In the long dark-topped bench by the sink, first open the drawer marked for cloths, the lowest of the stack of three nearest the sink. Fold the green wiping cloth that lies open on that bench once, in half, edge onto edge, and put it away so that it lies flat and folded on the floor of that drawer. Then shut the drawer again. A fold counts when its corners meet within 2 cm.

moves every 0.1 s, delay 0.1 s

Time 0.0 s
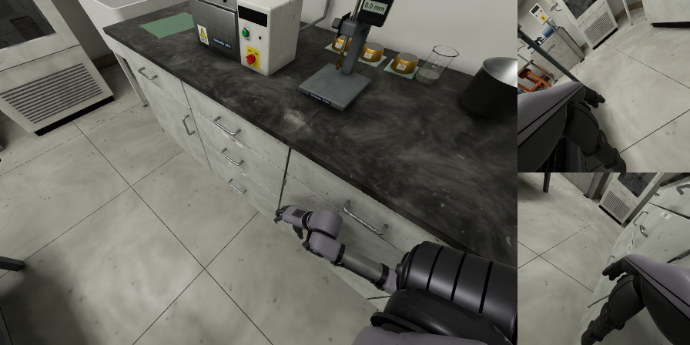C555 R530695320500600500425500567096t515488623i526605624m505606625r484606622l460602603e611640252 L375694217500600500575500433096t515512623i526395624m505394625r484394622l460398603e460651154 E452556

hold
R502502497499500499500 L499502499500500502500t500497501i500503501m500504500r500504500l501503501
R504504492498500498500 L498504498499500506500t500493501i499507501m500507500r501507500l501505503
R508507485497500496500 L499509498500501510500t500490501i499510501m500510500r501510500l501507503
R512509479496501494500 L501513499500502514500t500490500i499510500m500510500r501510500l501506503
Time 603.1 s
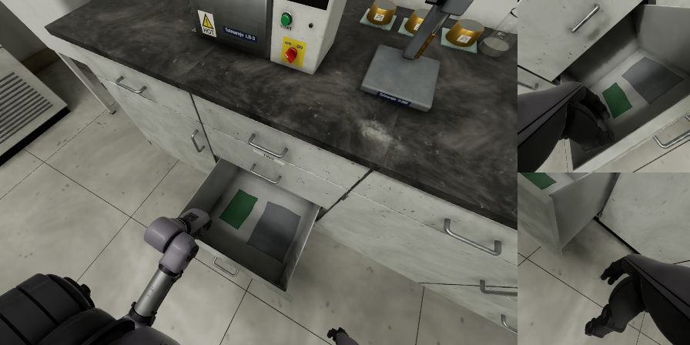C563 R556702197479591463544543579078t515500625i525593626m505593625r489540566l473538559e507634133 L448688285488598483452480415020t515471624i522435626m505436625r489460566l473462560e413642198 E529563

L474503451503501498500
L475507453503501498500
L480522462503500498500
L486537473503499497500
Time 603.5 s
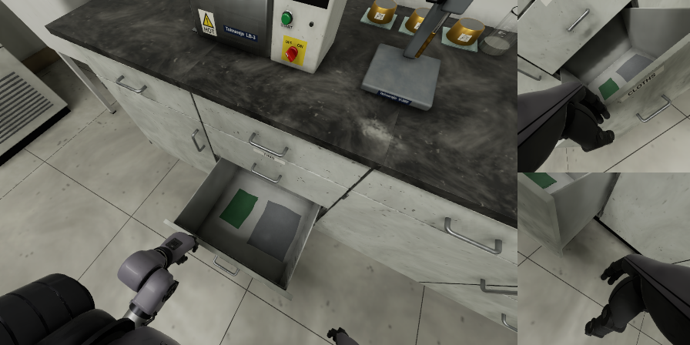C563 R556702197479590463544543579078t515500625i525593626m505593625r489540566l473538559e507634134 L438690266490599488450484415020t515471624i522435626m505436625r489460566l473462560e402622178 E529563

L493548486
L499549498502500498500
L505541509
L509527515501499499500
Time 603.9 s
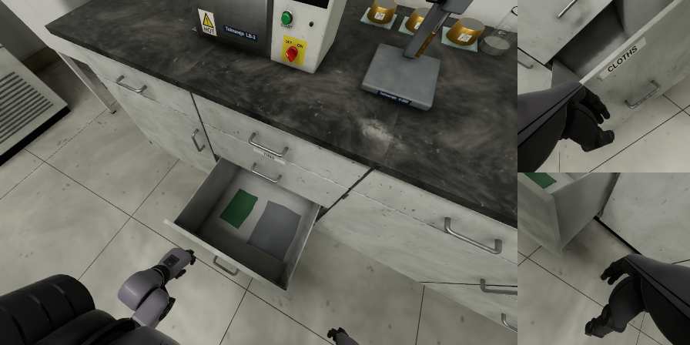C563 R556702197479590463544543579078t515500625i525593626m505593625r489540566l473538559e507634134 L434707259493599491450489414020t515471624i522435626m505436625r489460566l473462560e401619176 E529563

L512514521501499500500
L514506527502500500500
L517501533503500499500
L522499542504500498500m500493501
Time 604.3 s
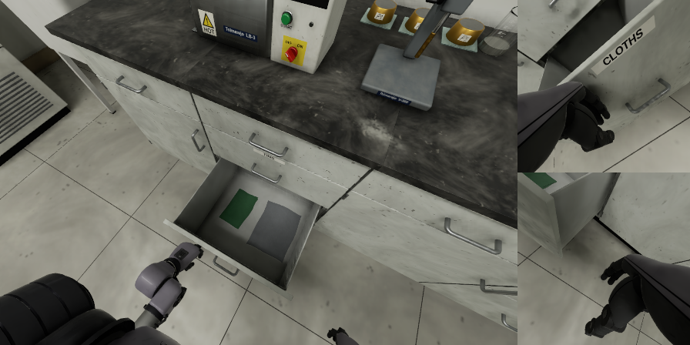C563 R556702197479590463544543579078t515500625i525593626m505594625r489540566l473538559e507634134 L438716266494600492451490414018t515471624i522435626m505442624r489460566l473462560e406628182 E529563

L527498551504500498500m500490502
L529497554504500498500m500488503
L528497552503500498500m500486503
L526496550503500498500m500485503
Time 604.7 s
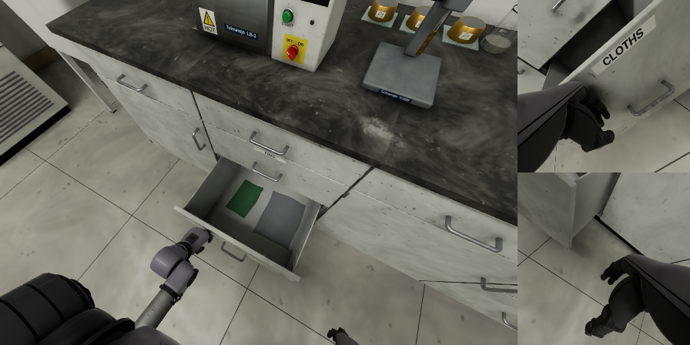C563 R555702197479590463544543579078t515500625i525593626m505593625r489540566l473538559e507634134 L447716281497600497451496413017t515471624i522435626m505443623r489460566l473462560e411637192 E529563

L525495548504500498500m500484502
L525495549505500498500m500485502
L526494551505500498500m500485502
L527494552505500498500m500486502
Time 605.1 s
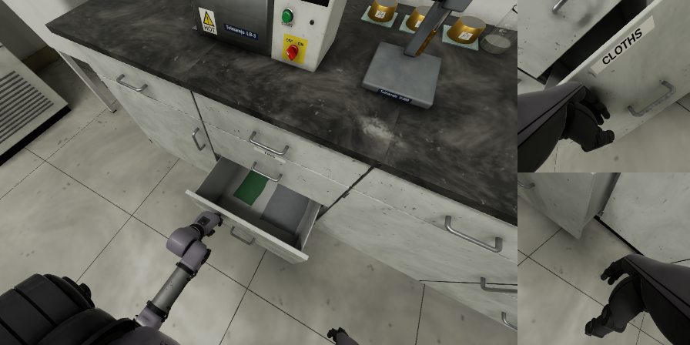C563 R555702197479590463544543579078t515500625i525593626m505593625r489540566l473538559e507634135 L456717298499600501451501413019t515471624i522435626m505438625r489460566l473462560e418646205 E529563

L527493552505500498500m500486502
L527493551505500498500m500487501
L527494551505501498500
L526494549504501498500
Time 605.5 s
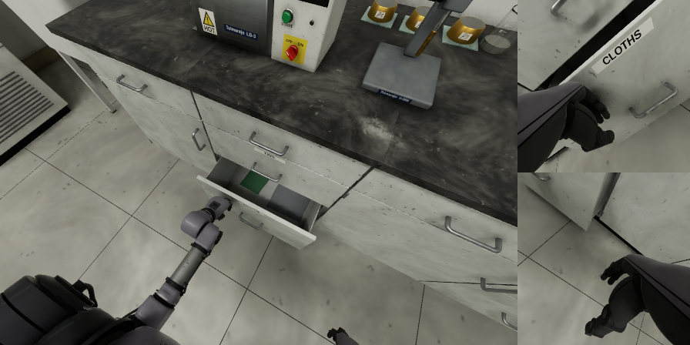C563 R555702197479590463544543579078t515500625i525593626m505593625r489540566l473538559e507634134 L465717315502600506452506413021t515471624i522435626m505435626r489460566l473462560e426652218 E529563

L523493544504500498500
L520493538503500498500
L516494530m500490501
L513494525502500499500m500491501
